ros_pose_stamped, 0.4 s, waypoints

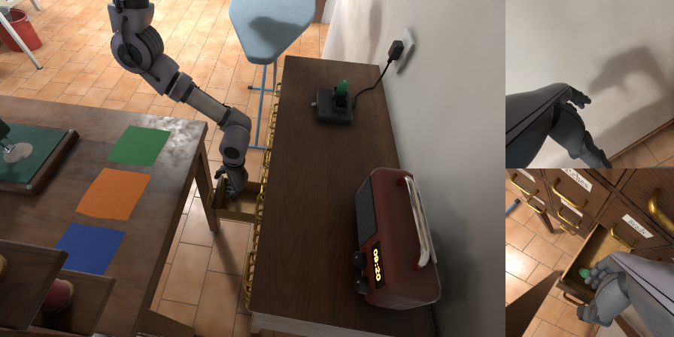R 182 -360 656, -65 2 -76, 76 -7 -65, 40, tips 15 20 124, 23 74 125, 5 75 125, -13 74 122, -34 75 110. L 487 386 997, 0 0 -100, -100 0 0, 96, tips 15 12 123, 26 -105 124, 5 -106 125, -16 -106 122, -40 -102 103. Base. Camera 333 -812 1406, -7 57 -82, 99 15 2
right_pose: {position: {x: 0.1818, y: -0.3598, z: 0.6560}, orientation: {x: -0.689, y: -0.635, z: 0.248, w: 0.244}}
right_gripper: {position: 0.0399}
right_thumb: {thumb_x: 0.0151, thumb_y: 0.0196, thumb_z: 0.1242}
right_index: {index_x: 0.0230, index_y: 0.0744, index_z: 0.1252}
right_middle: {middle_x: 0.0050, middle_y: 0.0747, middle_z: 0.1252}
right_ring: {ring_x: -0.0132, ring_y: 0.0742, ring_z: 0.1220}
right_little: {little_x: -0.0339, little_y: 0.0749, little_z: 0.1098}
left_pose: {position: {x: 0.4866, y: 0.3862, z: 0.9968}, orientation: {x: 0.707, y: -0.707, z: 0.000, w: 0.000}}
left_gripper: {position: 0.0960}
left_thumb: {thumb_x: 0.0150, thumb_y: 0.0120, thumb_z: 0.1231}
left_index: {index_x: 0.0259, index_y: -0.1054, index_z: 0.1244}
left_middle: {middle_x: 0.0050, middle_y: -0.1062, middle_z: 0.1253}
left_ring: {ring_x: -0.0161, ring_y: -0.1063, ring_z: 0.1217}
left_little: {little_x: -0.0397, little_y: -0.1020, little_z: 0.1032}
base: {forward: 0.0000, left: 0.0000, turn_left: 0.000}

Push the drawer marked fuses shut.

right_pose: {position: {x: 0.1822, y: -0.3592, z: 0.6554}, orientation: {x: -0.689, y: -0.636, z: 0.248, w: 0.245}}
right_gripper: {position: 0.0428}
right_thumb: {thumb_x: 0.0690, thumb_y: 0.0867, thumb_z: 0.0868}
right_index: {index_x: 0.0301, index_y: 0.1401, index_z: 0.1000}
right_middle: {middle_x: 0.0050, middle_y: 0.1456, middle_z: 0.1098}
right_ring: {ring_x: -0.0184, ring_y: 0.1270, ring_z: 0.1124}
right_little: {little_x: -0.0400, little_y: 0.1045, little_z: 0.0996}
left_pose: {position: {x: 0.4868, y: 0.3862, z: 0.9968}, orientation: {x: 0.707, y: -0.707, z: 0.000, w: 0.000}}
base: {forward: 0.0000, left: -0.0005, turn_left: 0.000}
